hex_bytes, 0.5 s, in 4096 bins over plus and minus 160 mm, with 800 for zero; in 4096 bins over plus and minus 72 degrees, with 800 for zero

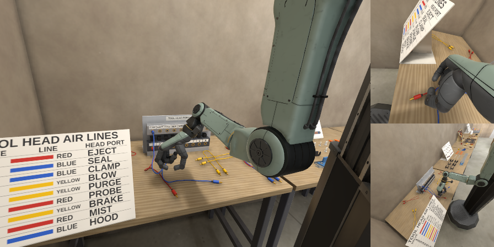R -33 398 572, 4 96 -28, -97 10 20, 10, tips 22 36 129, 23 77 130, 8 52 89, -13 48 79. Base. Camera 491, 2 32 95, 100 -6 0

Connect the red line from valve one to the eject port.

7FD7C0A5183174B495EA9800800800800800800800800800800800800800800800
